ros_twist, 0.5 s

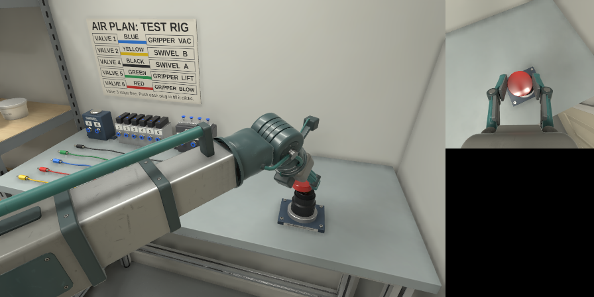R 669 -464 113, 62 -27 -74, -40 -92 0, 47. Camera 109 -435 494, 84 25 -49, 28 -96 -2

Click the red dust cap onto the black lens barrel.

twist: {linear: {x: -0.001, y: -0.008, z: -0.005}, angular: {x: 0.01, y: 0.00, z: -0.02}}
gripper: {position: 0.038}
